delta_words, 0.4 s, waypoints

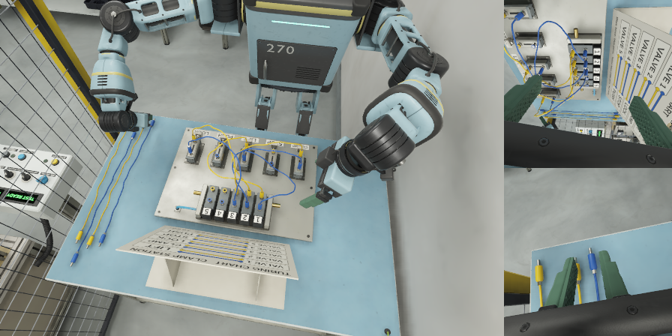R -408 843 736, 11 70 71, 99 0 -15, 28. L 149 567 305, -35 93 14, -40 -1 -92, 110. Base. Camera 911, 1 86 51, 100 -1 0

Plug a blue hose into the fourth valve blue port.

R right 8 down 60 away 19 tipnear 1 tipleft 1 L right 0 B500500500
